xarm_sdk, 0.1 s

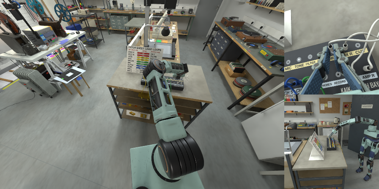R 720 -346 958, 60 -23 -76, -36 -93 0, 10. Base. Camera -4 123 1594, 64 -10 -76, -16 -99 0
arm.set_servo_cartesian([720.4, -346.5, 958.4, 179.8, -40.2, -20.9])
arm.set_gripper_position(64)
base.move(0.0, 0.0, 0.0)

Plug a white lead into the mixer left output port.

arm.set_servo_cartesian([720.5, -346.4, 958.6, 179.9, -40.1, -20.9])
arm.set_gripper_position(0)
base.move(0.0, -0.2, 0.0)
